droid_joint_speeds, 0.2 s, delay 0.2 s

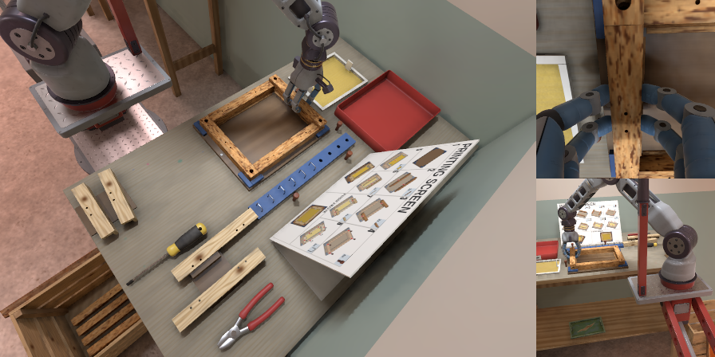R joints -49 44 87 0 49 139, 705 482 869, 0 0 -100, 0 -100 0, 23, tips 19 -19 145, 18 20 146, -18 20 146, -18 -19 146. Torso joints 380. Base. Camera 1036 -15 1505, -27 35 -90, 65 75 10

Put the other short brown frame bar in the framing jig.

[-0.01, 0.02, 0.00, 0.00, -0.02, 0.01, 0.94, 0.000, 0.000, 0.000, 0.000, 0.000, 0.000, 0.000, 0.000, 0.000, 0.000, 0.000, 0.000, 0.000, 0.000, 0.000, 0.00]
